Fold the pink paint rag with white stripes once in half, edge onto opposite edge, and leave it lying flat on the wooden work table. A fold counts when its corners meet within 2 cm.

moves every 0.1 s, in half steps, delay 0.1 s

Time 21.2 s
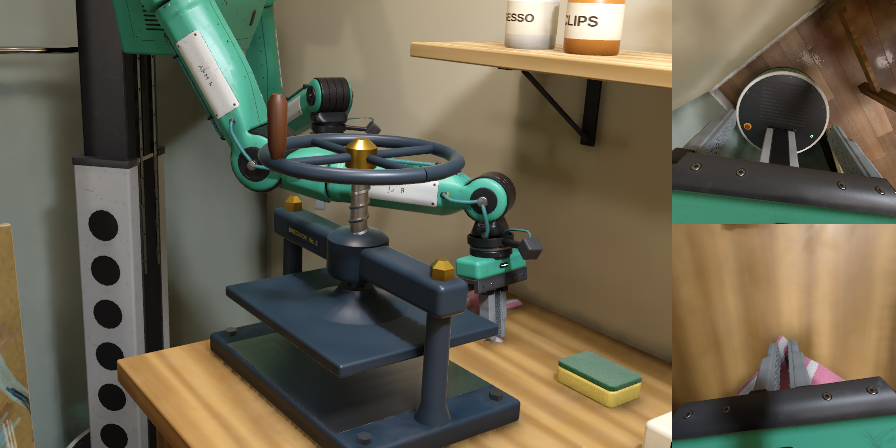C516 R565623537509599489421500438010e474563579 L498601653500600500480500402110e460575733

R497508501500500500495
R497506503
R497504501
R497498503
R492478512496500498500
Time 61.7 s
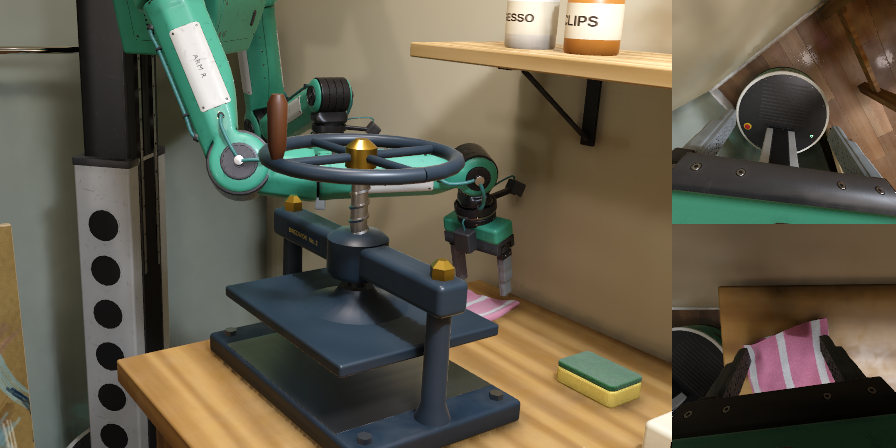C516 R567614577518597517568500427082e464563561 L498601653500600500480500402110e461575733

hold
R499496502
R499498502
hold
hold
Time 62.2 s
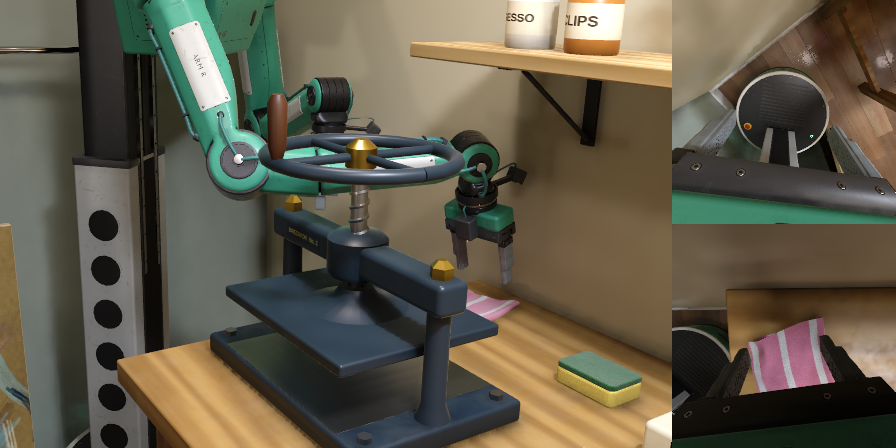C516 R567612577518597517568500427082e464563561 L498601653500600500480500402110e461575733

R491498500501516498528
R484500497501532494500
R477500497500544491500
R476500496500552491500
R474502495500554491500
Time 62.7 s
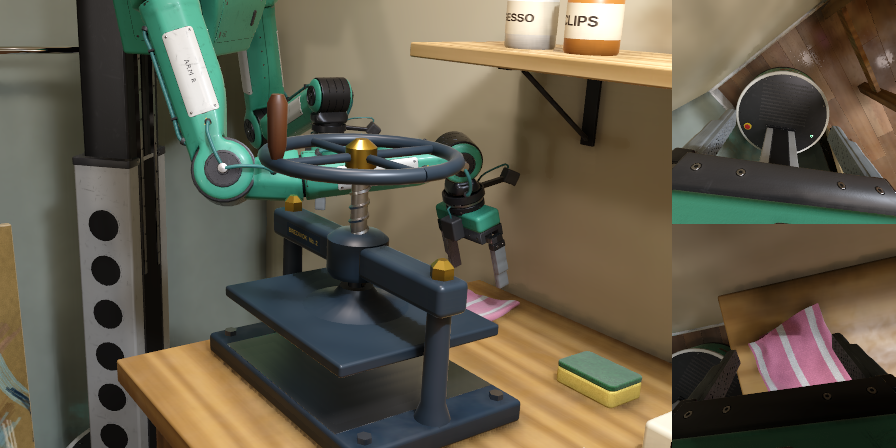C516 R563612577526596511548497412110e458566563 L498601653500600500480500402110e461575733

R474502495500554489500e452526544
R472502494500556489500
R472502494500556489500
R472502494500554491500
R470502493500554491500
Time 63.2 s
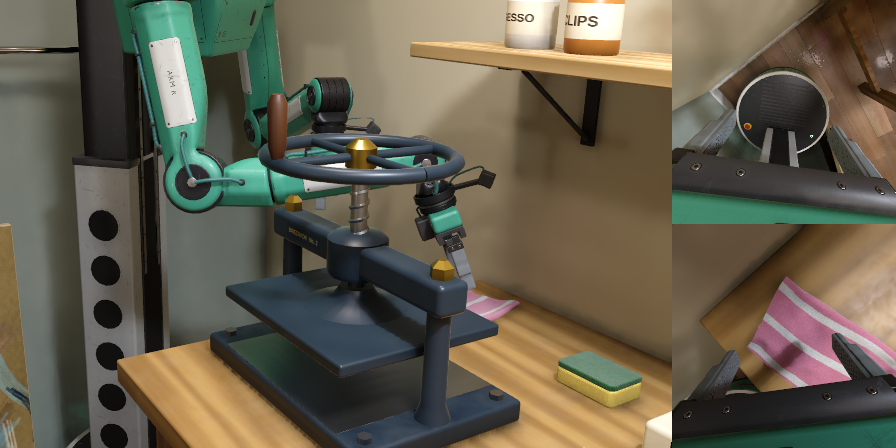C516 R557613575537593496499496400110e445573574 L498601653500600500480500402110e461575733

R470502493498556490500
R469502495498556490500
R469502495500554489500
R470500493500552489500
R474500495499544493500
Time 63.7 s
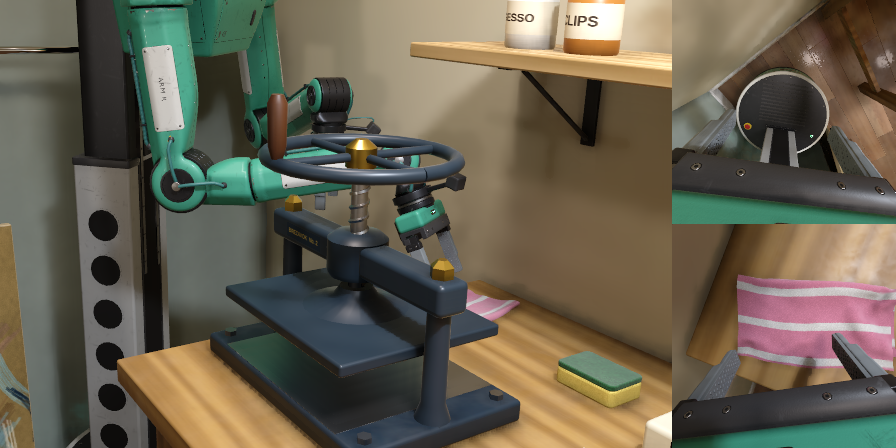C516 R548613573538589474446499416110e436576593 L498601653500600500480500402110e461575733

R479500497500534496500
R487500499499520497500
hold
hold
hold
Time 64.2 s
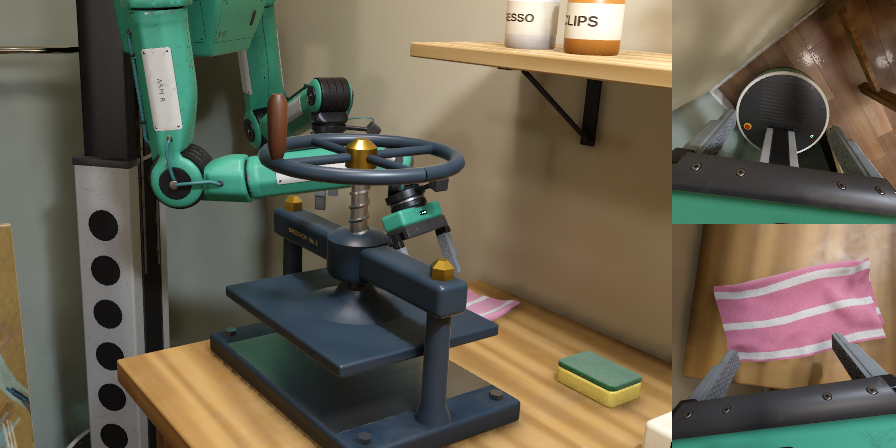C516 R546614573535588468433500426110e434576599 L498601653500600500480500402110e461575733

R497512501
R497526501
R497534501
R498532499
R497526501
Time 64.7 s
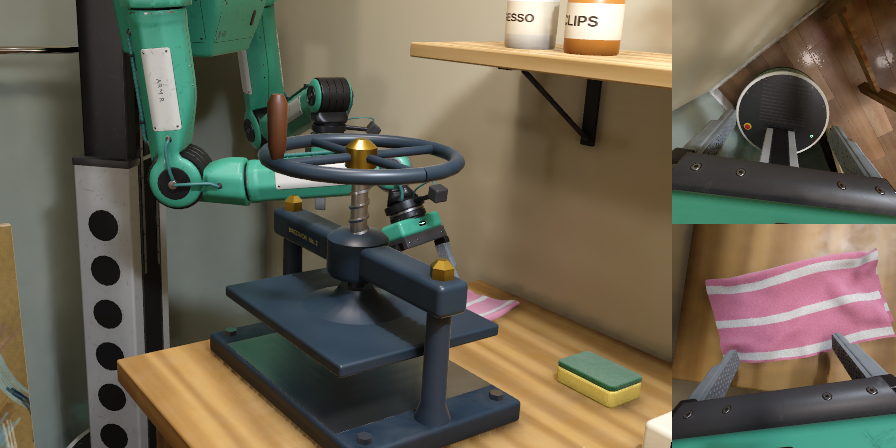C516 R546620573535588468433499425110e434577598 L498601653500600500480500402110e461575733

R497518501501500498500
R499512502
R500508500
R504508495
R511508490
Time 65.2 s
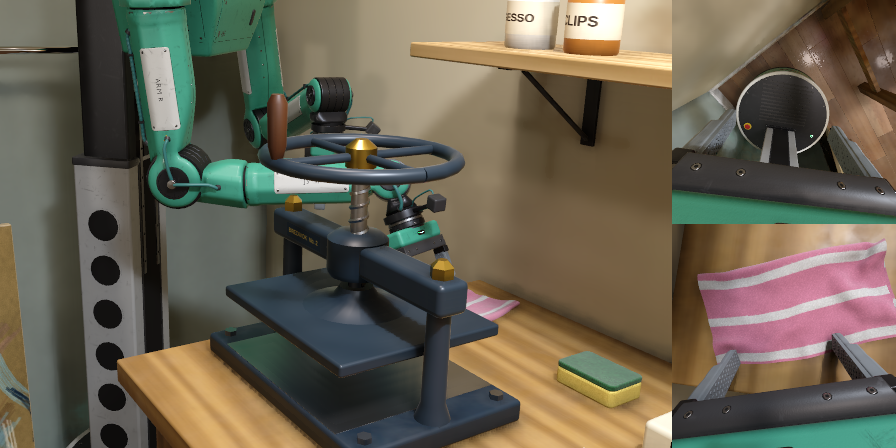C516 R546623573536587467433500426110e434576598 L498601653500600500480500402110e461575733

R515508485
R516508483
R514508482
R512508483
R507508490
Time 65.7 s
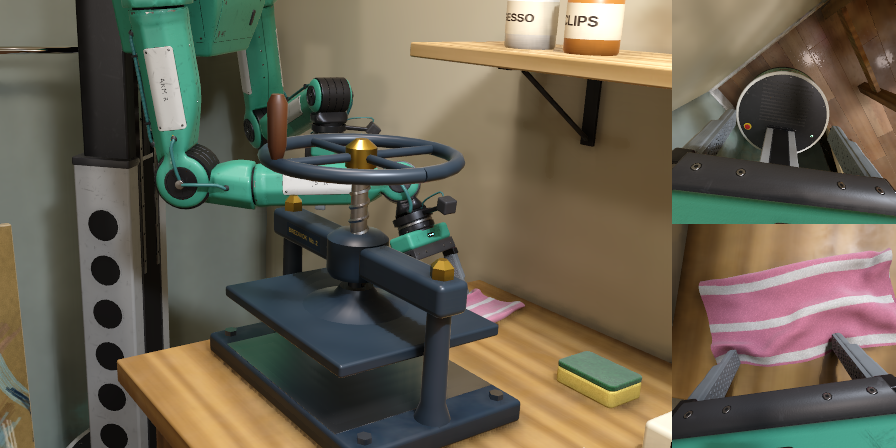C516 R550622569536588467433500426110e438576596 L498601653500600500480500402110e461575733

hold
hold
R502502495
R506498492
R511494485504500502500
R514494482
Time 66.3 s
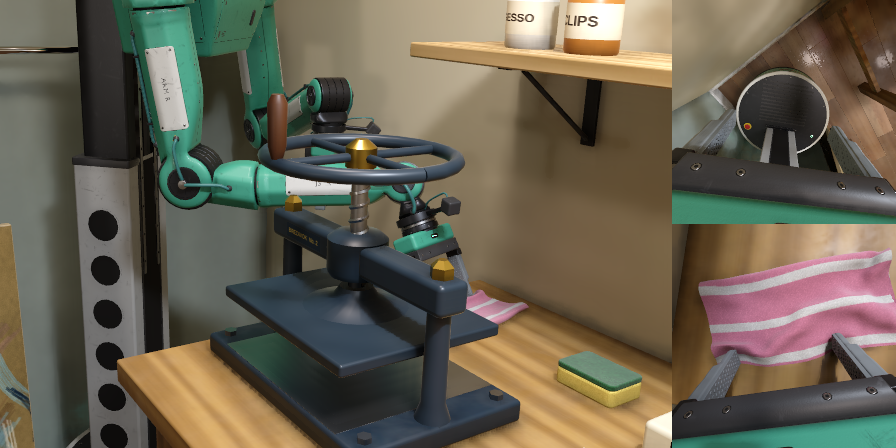C516 R551622568535588468433500426110e439576596 L498601653500600500480500402110e461575733

R519494478505502504500
R524496476507504505500
R527498473507504505500
R527500473508502508500
R526498472508502508500
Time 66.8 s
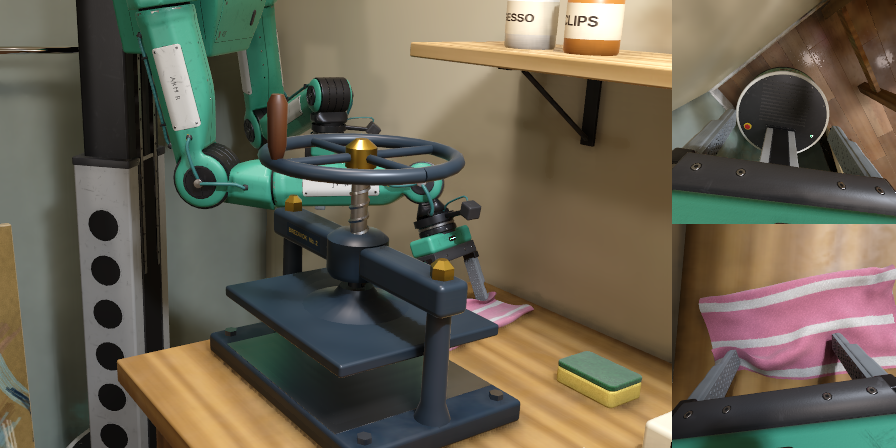C516 R558622561530591471431500427110e450574591 L498601653500600500480500402110e461575733

R526498472508502508500
R526498472508502508500
R526498472508502508500
R527496473506504507500
R525496474507504505500
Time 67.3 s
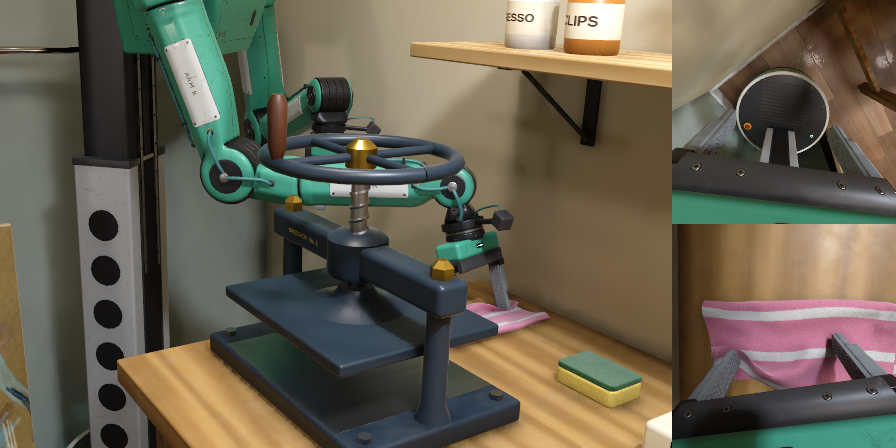C516 R564622554524594477430500429110e460570587 L498601653500600500480500402110e461575733

R525494474
R520488478
R509464489498502499500
R493440501495502496500
R463444525491502491500
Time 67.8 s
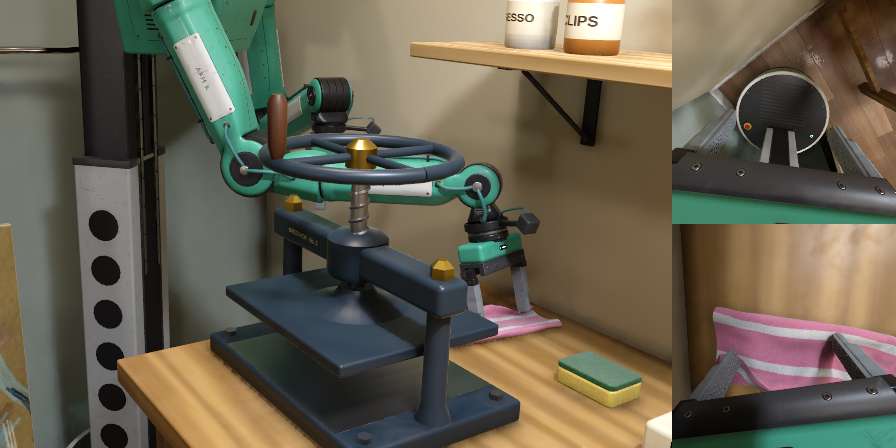C516 R570619548521595479428500430110e468566583 L498601653500600500480500402110e461575733

R437460544486502487500
R434476550486502487500e416534533
R447484540489502491500
R471492520493502495500
hold
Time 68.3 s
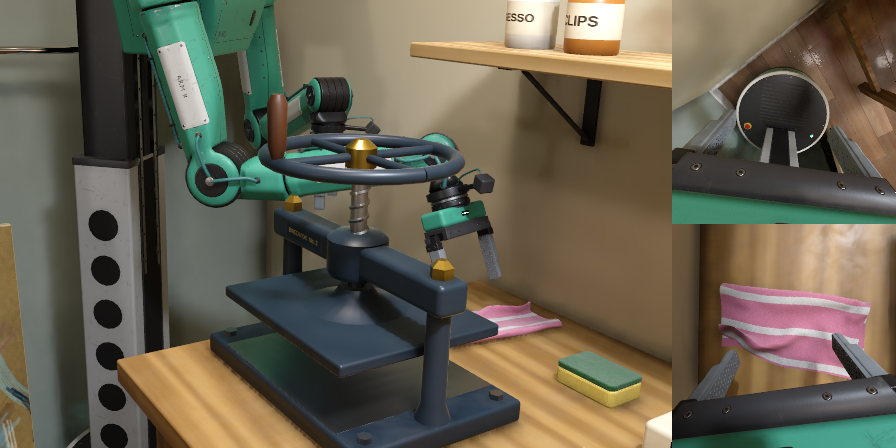C516 R558609557529591469427500431110e451574590 L498601653500600500480500402110e461575733

hold
R499500502
hold
hold
R497498501
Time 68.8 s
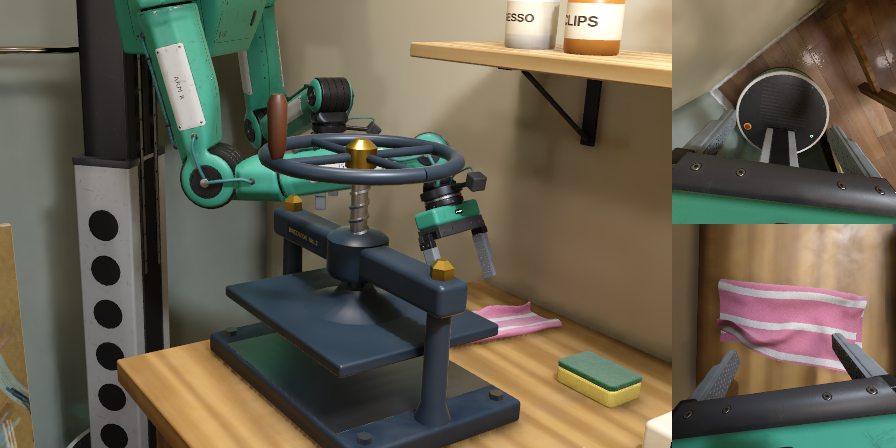C516 R557609558530590468427500432110e450574591 L498601653500600500480500402110e461575733

R497498501
hold
R497498501
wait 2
R510498502500486500460
R521498503500472500460
R532498501499460502460
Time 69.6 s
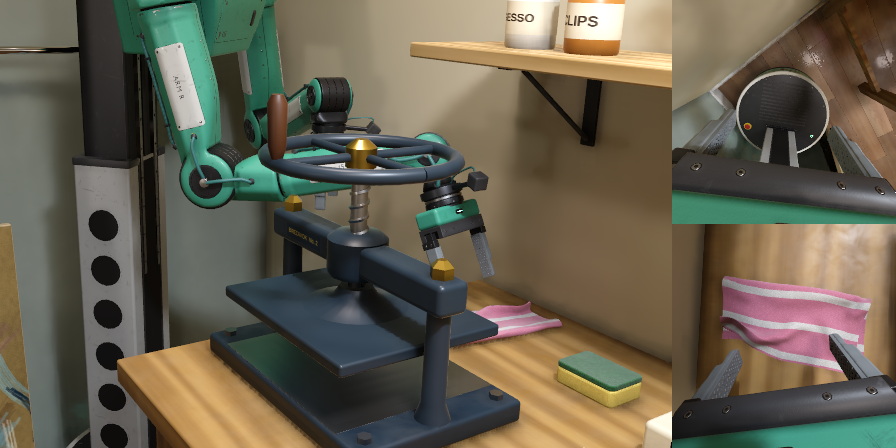C516 R558609559532590470432500427093e450574590 L498601653500600500480500402110e461575733

R536498503501454503474
R537498505502450501500
R537496505500450500500
R536498507500450500500
R538498508499450502500
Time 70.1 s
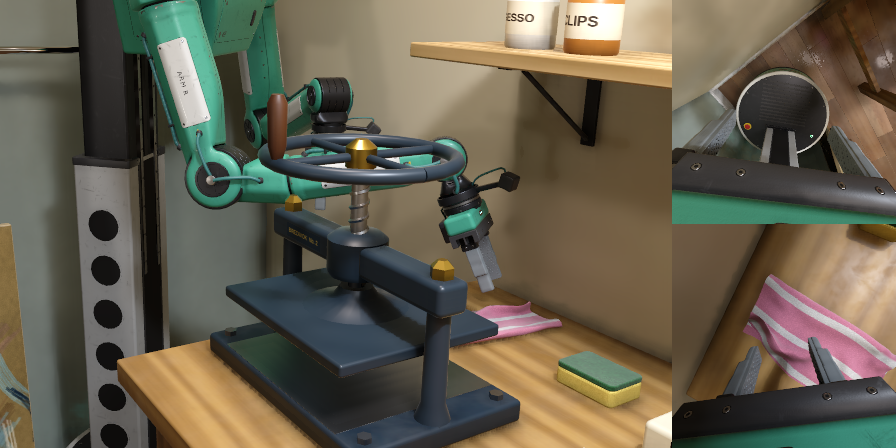C516 R568609559539591486468499405056e454572579 L498601653500600500480500402110e461575733

R536500507501450503500
R534502508502450501500
R532504507502450501500
R530506511500450500500
R528506510500450500500
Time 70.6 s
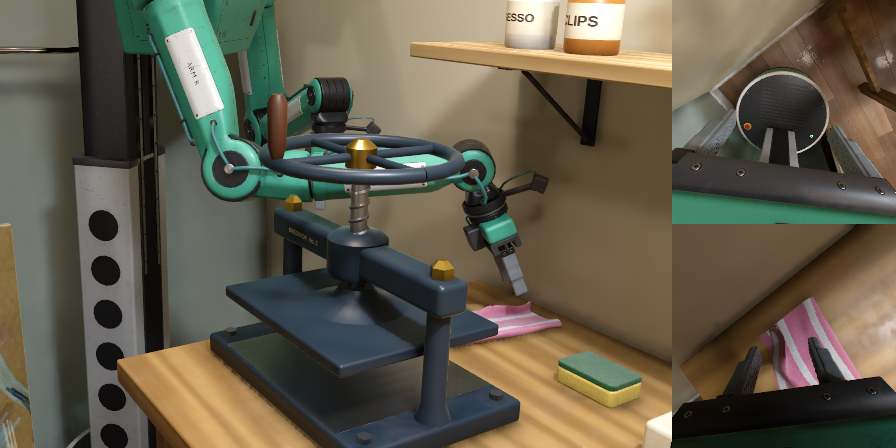C516 R578611562539592507519499402056e464565566 L498601653500600500480500402110e461575733

R526508511499452502500
R522506510499460502500
R516504509502470501500
R507502505502484501500
hold
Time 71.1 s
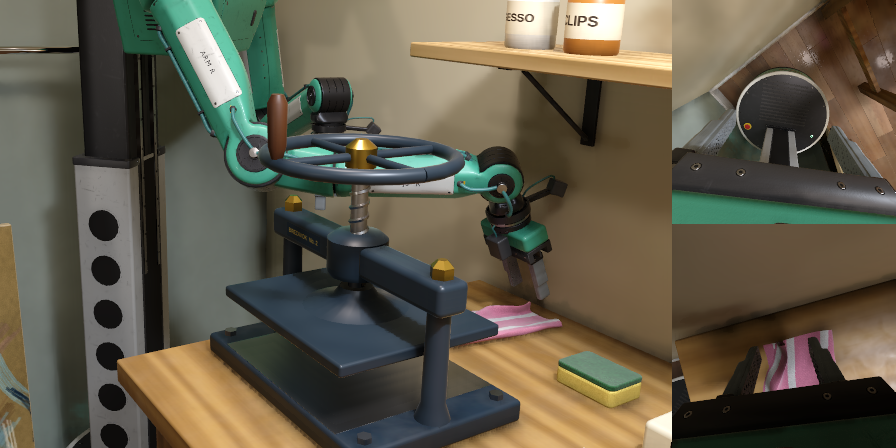C516 R584613564534592519548500412056e472560562 L498601653500600500480500402110e461575733

hold
hold
R500512500496500498500
R501528498
R500534500
R499530502499500497500
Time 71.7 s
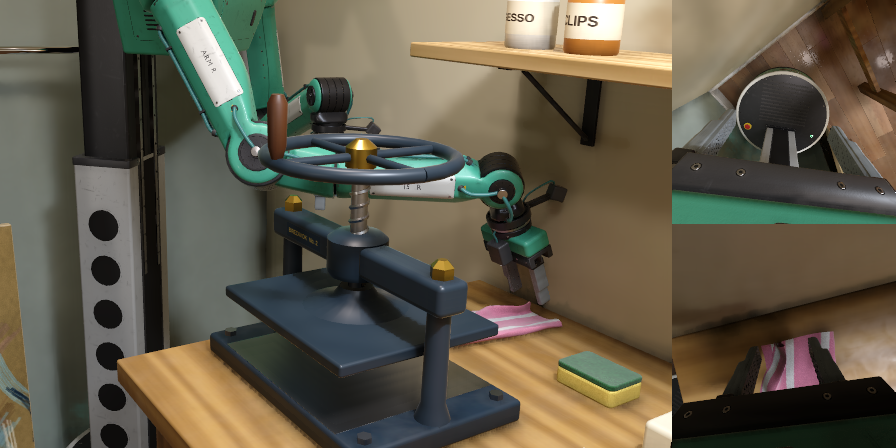C516 R584617563534592518549499413056e473559563 L498601653500600500480500402110e461575733

R497524501
R496522500
R499512502
R499508502500500500504
R498506499
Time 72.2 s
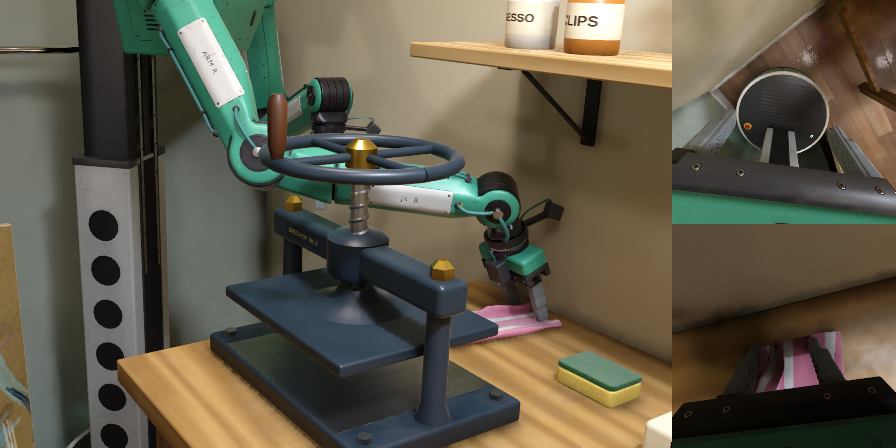C516 R584623563535592518549498413056e473560564 L498601653500600500480500402110e461575733

R499504497499502502508
R500504496
R500504496498500499505
R500504496
R500504496498500499504
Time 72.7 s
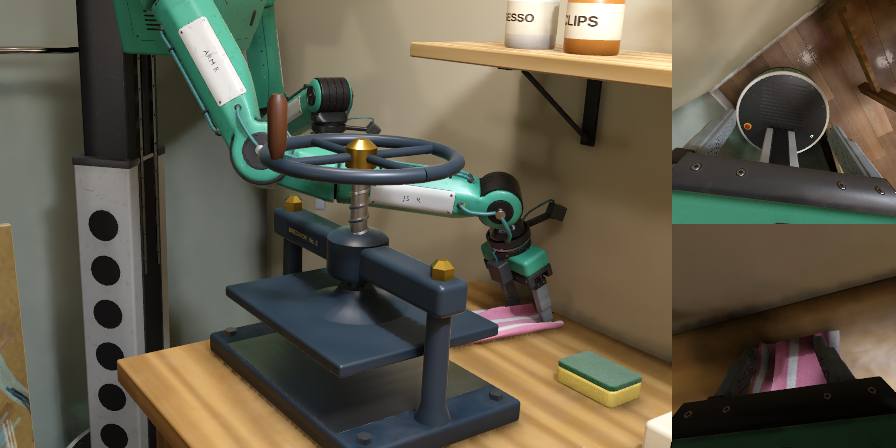C516 R584623562535592518548498413069e474559564 L498601653500600500480500402110e461575733

hold
R500506496499500502497
hold
R499504497498500499500
hold
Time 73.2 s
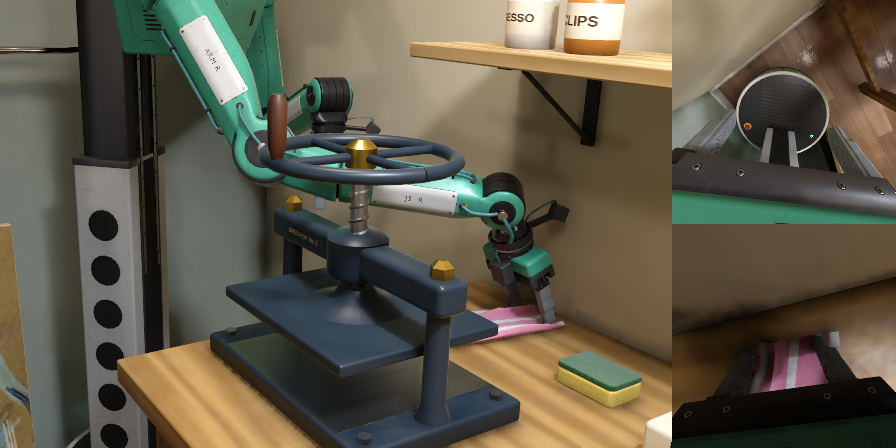C516 R585623562534592518549499413071e475558563 L498601653500600500480500402110e461575733

hold
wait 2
R497504497498500499505
hold
R499500497
R498492499
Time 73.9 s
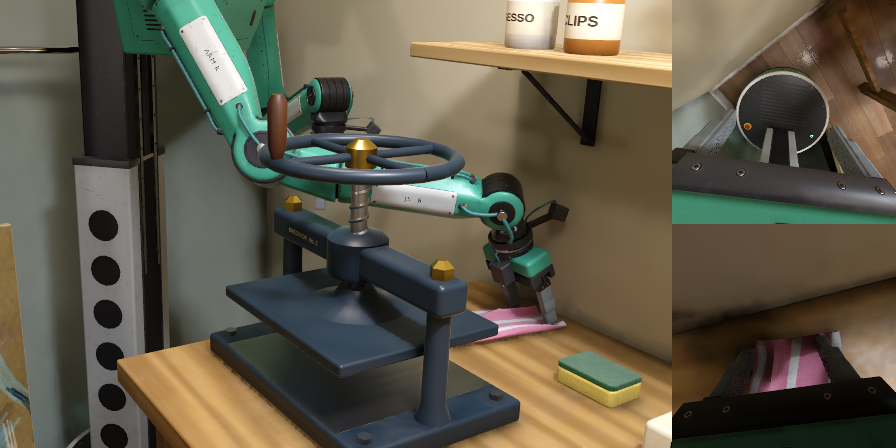C516 R585623561535592518549498413076e475558563 L498601653500600500480500402110e461575733

R498480499
R498468499
R497462501
R497462501
R497474501
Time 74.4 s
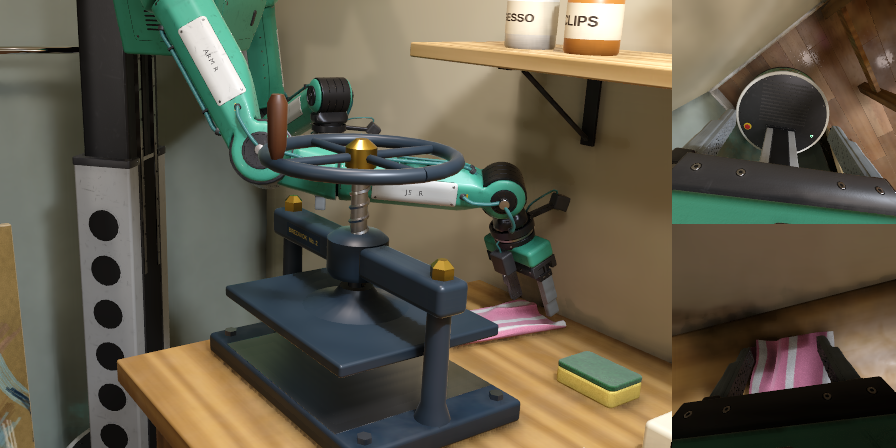C516 R585617561535592517549498413076e474559562 L498601653500600500480500402110e461575733

hold
hold
hold
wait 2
R503504497500500504484
R509510495500500509475
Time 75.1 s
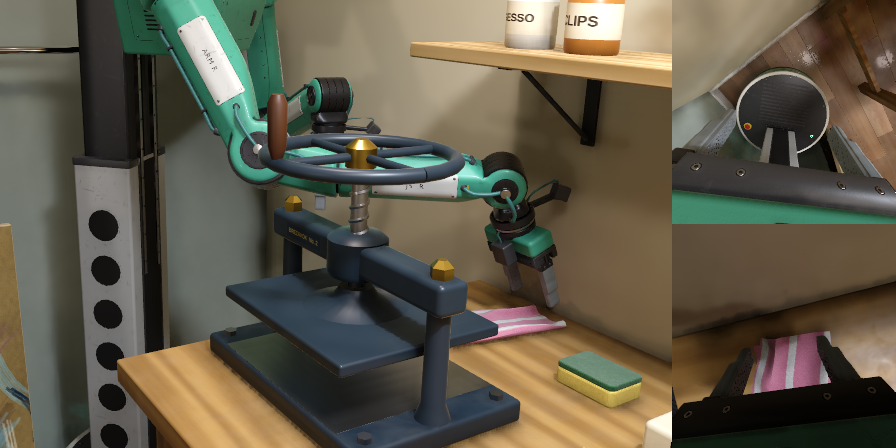C516 R585615561535592517549498413076e473559561 L498601653500600500480500402110e461575733

R510514493499500508500
R505516493
R502514496
R497514501500500500504
R497514503
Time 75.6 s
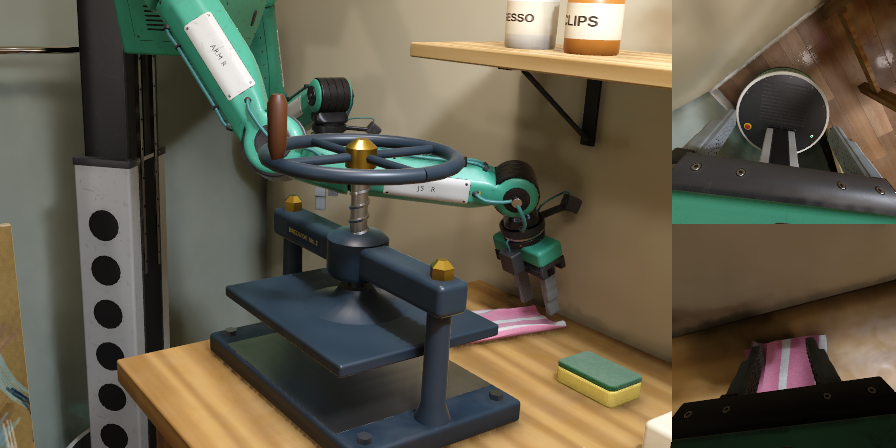C516 R587619559530594517549500413051e479555562 L498601653500600500480500402110e461575733

R496514505500500500505
R496514505
R496512505500500500503
R496506505
hold
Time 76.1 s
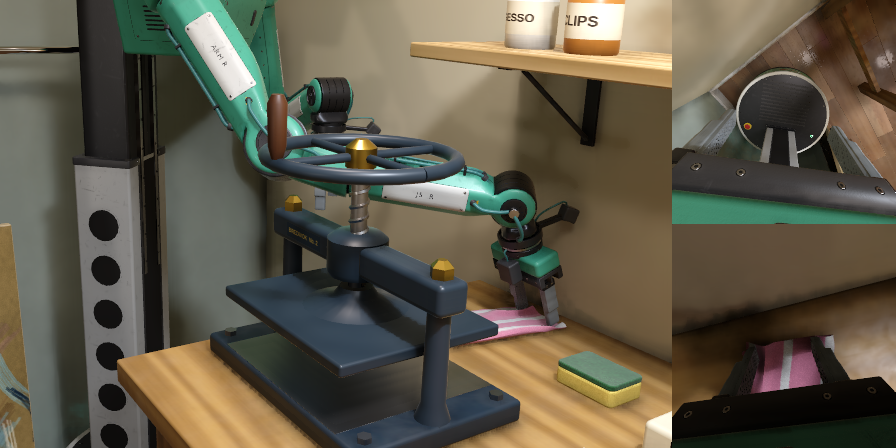C516 R587623560530594517549500413062e479556563 L498601653500600500480500402110e461575733

R496496505
R497488503
R499474502
R500458500
R498450499
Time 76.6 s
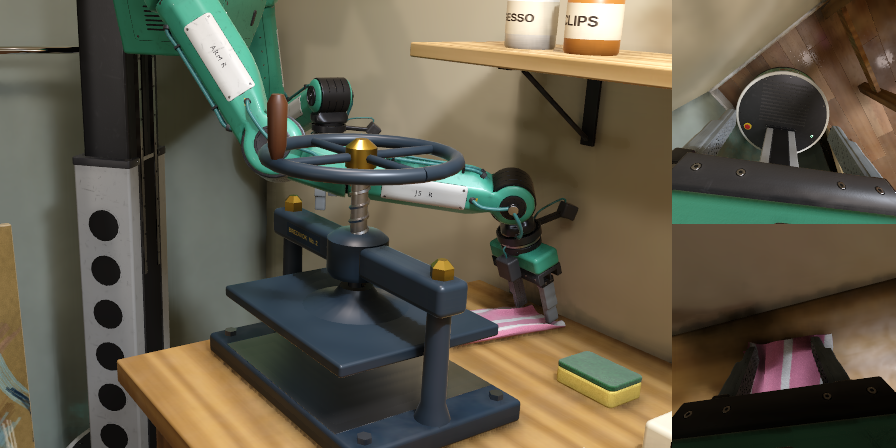C516 R586621560530594517549500413062e478556563 L498601653500600500480500402110e461575733

R498452499
R499468502
hold
hold
hold
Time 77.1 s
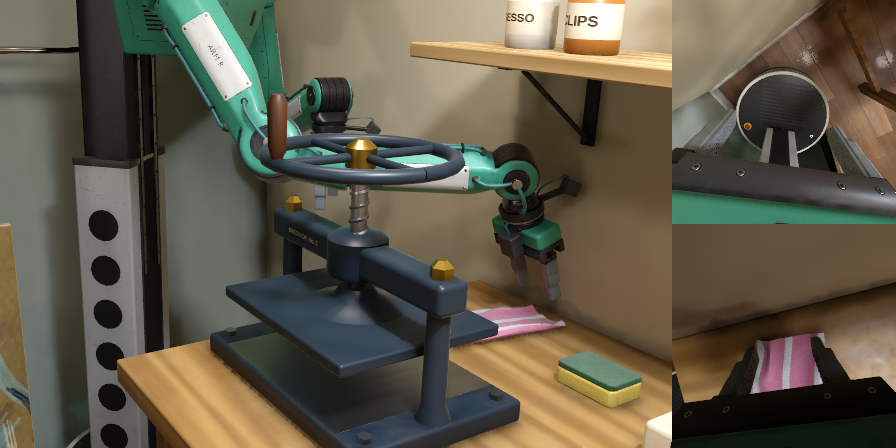C516 R586612560530594517549500413062e477556561 L498601653500600500480500402110e461575733

R497498501
R487500499495496502500e498504510
R473504492487490505500e494512519
R457506488480484511500e487518529
R438508477475480517500e484524537
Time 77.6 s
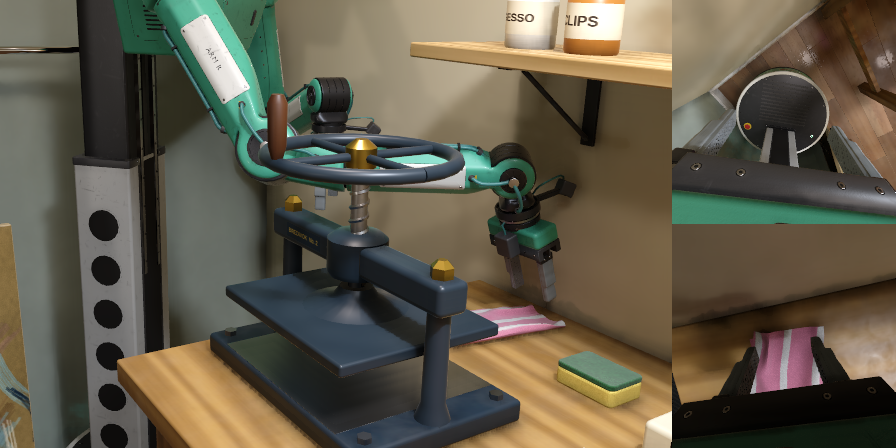C516 R583613559527595513553496415062e476557563 L498601653500600500480500402110e461575733

R420508464470480524500e478528545
R400510454469482530500e474530550
R387506448470486537500e471528551
R379500448474492539500e472524549
R382496454477496538500e473520545
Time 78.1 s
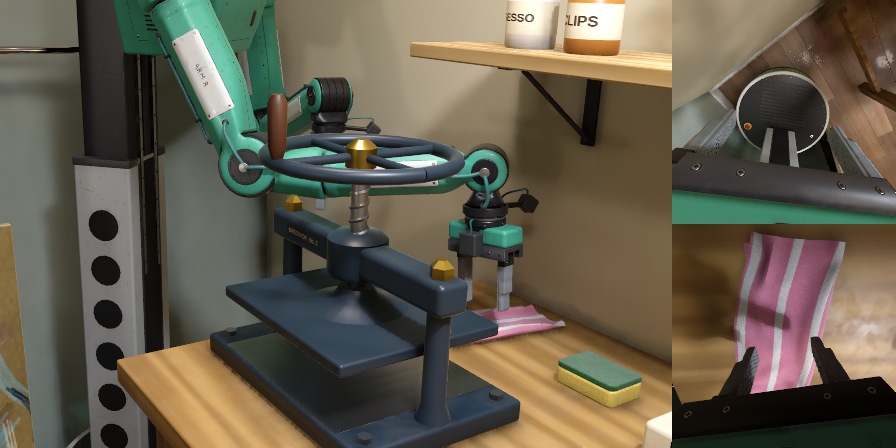C516 R559614548502600491567492427062e469565574 L498601653500600500480500402110e461575733

R392494463482498536500e476516540
R413494474490500528500e484512530
R446494485494502519500e493506516
R476496494e499500506
hold
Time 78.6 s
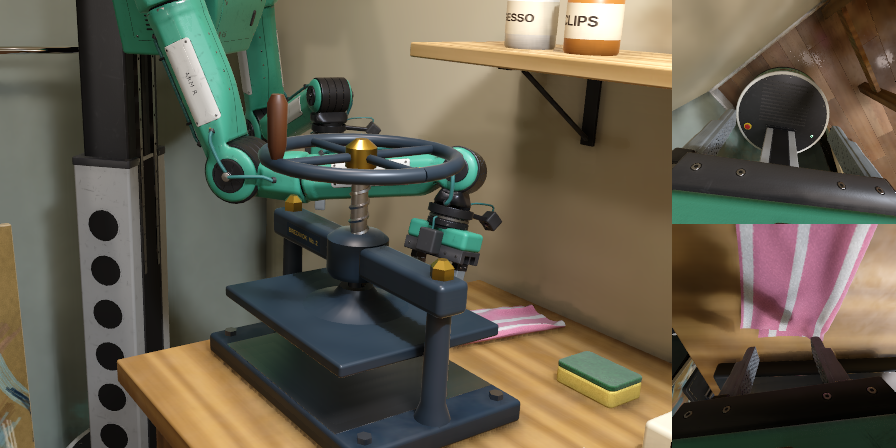C516 R538613541479596480569500427062e462569583 L498601653500600500480500402110e461575733

hold
R497498501
R497500501500500500480
R496510498498496499500
R494524493498492499500
R492530492499490497500
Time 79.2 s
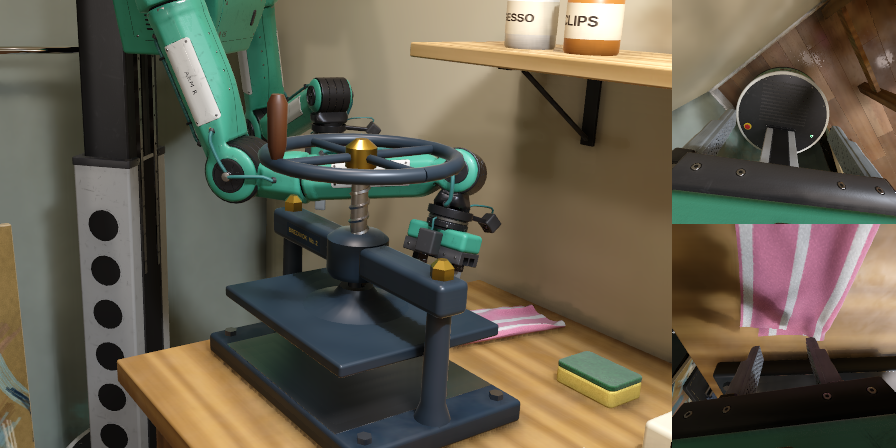C516 R538614540479596479569500428043e462569583 L498601653500600500480500402110e461575733

R494530493497492497500
R497526497499494497500
R497522501
R499516502
R499512502500500500506
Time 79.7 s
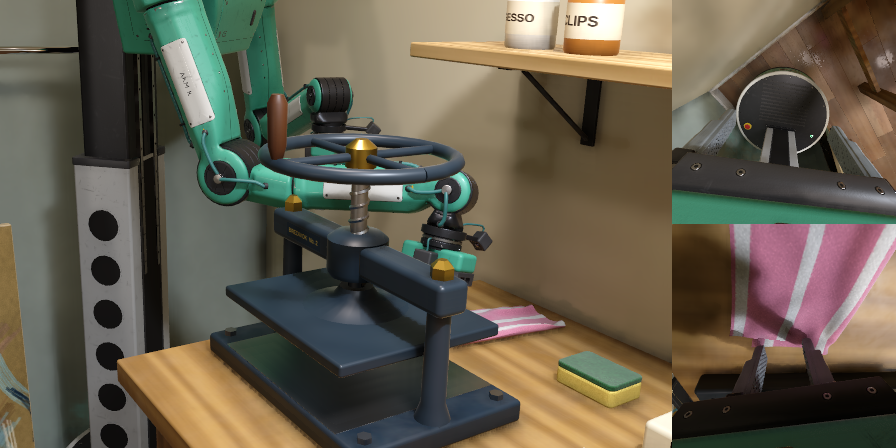C516 R537622539481596477574498432042e459570582 L498601653500600500480500402110e461575733

R500508500500504500500
R499508497500510500507
R500508496500514500500
R498508495500518500506
R498508495498520499500
